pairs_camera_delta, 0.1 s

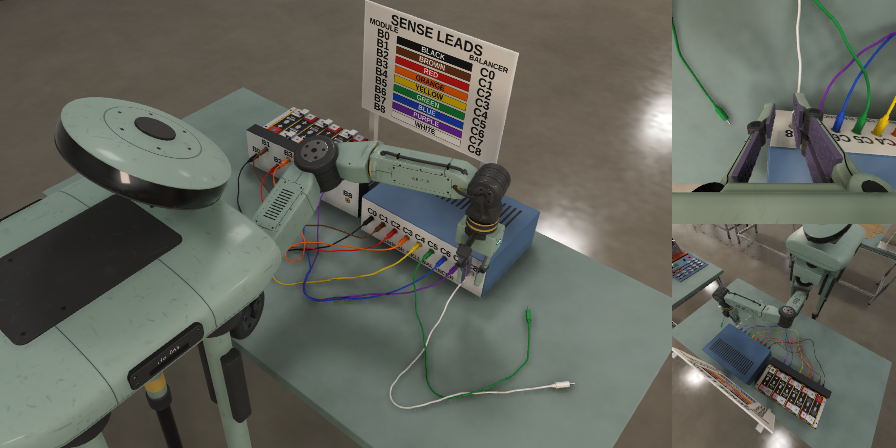R 295 110 1437, 0 74 67, -82 -39 43, 22. Base. Camera 1138, 0 -75 -67

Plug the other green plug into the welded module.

position x=+22 y=+28 z=-31 rotation rx=-0.1 ry=-6.0 rz=-5.4 | base forward=+0 left=+0 turn_left=+0.0
